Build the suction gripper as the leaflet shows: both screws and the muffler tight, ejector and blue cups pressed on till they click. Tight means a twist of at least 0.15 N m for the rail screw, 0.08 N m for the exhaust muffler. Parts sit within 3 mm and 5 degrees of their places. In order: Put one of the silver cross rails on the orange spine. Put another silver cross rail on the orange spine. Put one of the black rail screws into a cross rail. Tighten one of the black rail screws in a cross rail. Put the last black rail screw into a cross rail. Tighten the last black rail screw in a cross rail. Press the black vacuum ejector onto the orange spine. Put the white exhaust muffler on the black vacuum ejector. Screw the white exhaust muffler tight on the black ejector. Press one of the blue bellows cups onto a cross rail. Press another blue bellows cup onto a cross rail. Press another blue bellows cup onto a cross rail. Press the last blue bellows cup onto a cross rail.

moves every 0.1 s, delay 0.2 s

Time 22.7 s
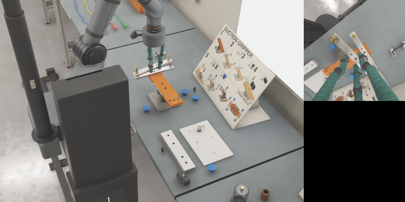C543 R503777607500600501446499584036e468661584

R529503451499506500500
R528504453499506500500
R527507455499505500500
R522511465499504500500
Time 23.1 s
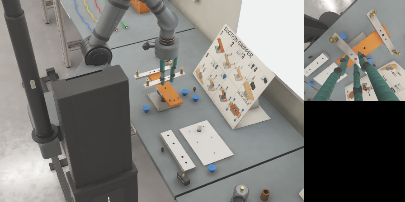C543 R516779585500600501453499588036e478661574

R515514476499504500500
R508516488
R502515497
R499509500500500499500
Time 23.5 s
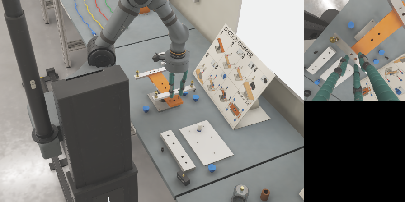C543 R525784571499600500459499591036e488663566

hold
hold
R500502501
R500504502500499500500
